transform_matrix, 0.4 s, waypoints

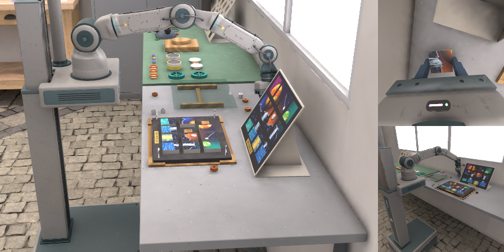R 757 -196 38, 6 -20 -98, -96 -28 0, 55. Base. Camera 228 -2016 822, 10 90 -41, 99 -11 0
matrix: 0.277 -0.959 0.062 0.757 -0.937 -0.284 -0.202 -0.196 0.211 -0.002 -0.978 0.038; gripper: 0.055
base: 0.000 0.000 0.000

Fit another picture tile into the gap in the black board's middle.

matrix: 0.582 -0.804 0.122 0.706 -0.787 -0.594 -0.167 -0.194 0.207 0.001 -0.978 0.102; gripper: 0.047
